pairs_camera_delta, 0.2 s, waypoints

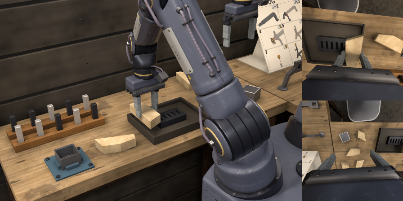R 292 -204 1241, 3 88 47, -80 31 -52, 110. L -14 31 1164, 3 88 47, -85 27 -45, 46. Base. Camera 644, -3 -88 -47

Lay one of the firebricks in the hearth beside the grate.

R: position x=+0 y=+0 z=+0 | L: position x=+0 y=+5 z=+3 rotation rx=-0.7 ry=+0.0 rz=+0.0 grip=-12 | base forward=+0 left=+0 turn_left=+0.0
